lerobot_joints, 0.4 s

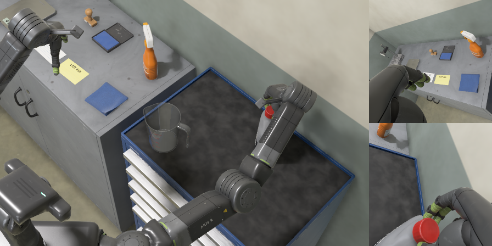R joints 79 55 -20 41 59 -92 -39, 521 -619 222, 0 0 -100, 98 21 0, 31, tips 15 23 124, 24 69 126, 6 68 125, -10 40 59, -21 40 53. L joints 115 -2 -48 55 53 -115 44, 505 -5 480, 0 0 -100, -100 0 0, 96, tips 15 12 123, 21 -106 124, 4 -106 125, -13 -107 122, -28 -104 102. Torso joints 383. Camera -429 -344 1480, 58 0 -81, 1 -100 1
{"right_j1.pos": 79.3, "right_j2.pos": 55.2, "right_j3.pos": -19.7, "right_j4.pos": 40.8, "right_j5.pos": 59.0, "right_j6.pos": -91.7, "right_j7.pos": -39.5, "right_grip.pos": 32, "right_thumb_x.pos": 14.5, "right_thumb_y.pos": 23.1, "right_thumb_z.pos": 124.3, "right_index_x.pos": 23.8, "right_index_y.pos": 69.3, "right_index_z.pos": 125.5, "right_middle_x.pos": 5.7, "right_middle_y.pos": 68.5, "right_middle_z.pos": 125.0, "right_ring_x.pos": -9.7, "right_ring_y.pos": 40.4, "right_ring_z.pos": 58.8, "right_little_x.pos": -21.3, "right_little_y.pos": 40.4, "right_little_z.pos": 53.1, "left_j1.pos": 115.1, "left_j2.pos": -2.0, "left_j3.pos": -47.8, "left_j4.pos": 55.4, "left_j5.pos": 52.8, "left_j6.pos": -115.3, "left_j7.pos": 44.3, "left_grip.pos": 100, "left_thumb_x.pos": 15.0, "left_thumb_y.pos": 12.0, "left_thumb_z.pos": 123.1, "left_index_x.pos": 21.1, "left_index_y.pos": -105.6, "left_index_z.pos": 124.2, "left_middle_x.pos": 4.0, "left_middle_y.pos": -106.2, "left_middle_z.pos": 125.3, "left_ring_x.pos": -12.6, "left_ring_y.pos": -106.9, "left_ring_z.pos": 121.5, "left_little_x.pos": -28.2, "left_little_y.pos": -104.4, "left_little_z.pos": 102.2, "t1.pos": 382.7}

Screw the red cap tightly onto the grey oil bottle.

{"right_j1.pos": 77.7, "right_j2.pos": 55.4, "right_j3.pos": -19.3, "right_j4.pos": 41.1, "right_j5.pos": 59.5, "right_j6.pos": -90.9, "right_j7.pos": -39.6, "right_grip.pos": 17, "right_thumb_x.pos": 19.4, "right_thumb_y.pos": 62.6, "right_thumb_z.pos": 107.4, "right_index_x.pos": 20.7, "right_index_y.pos": 47.5, "right_index_z.pos": 118.4, "right_middle_x.pos": 5.3, "right_middle_y.pos": 49.2, "right_middle_z.pos": 117.0, "right_ring_x.pos": -9.7, "right_ring_y.pos": 41.9, "right_ring_z.pos": 55.9, "right_little_x.pos": -21.4, "right_little_y.pos": 41.9, "right_little_z.pos": 50.5, "left_j1.pos": 115.1, "left_j2.pos": -2.2, "left_j3.pos": -47.8, "left_j4.pos": 55.1, "left_j5.pos": 52.7, "left_j6.pos": -115.2, "left_j7.pos": 44.2, "left_grip.pos": 100, "left_thumb_x.pos": 15.0, "left_thumb_y.pos": 12.0, "left_thumb_z.pos": 123.1, "left_index_x.pos": 21.1, "left_index_y.pos": -105.6, "left_index_z.pos": 124.2, "left_middle_x.pos": 4.0, "left_middle_y.pos": -106.2, "left_middle_z.pos": 125.3, "left_ring_x.pos": -12.6, "left_ring_y.pos": -106.9, "left_ring_z.pos": 121.5, "left_little_x.pos": -28.2, "left_little_y.pos": -104.4, "left_little_z.pos": 102.2, "t1.pos": 382.7}
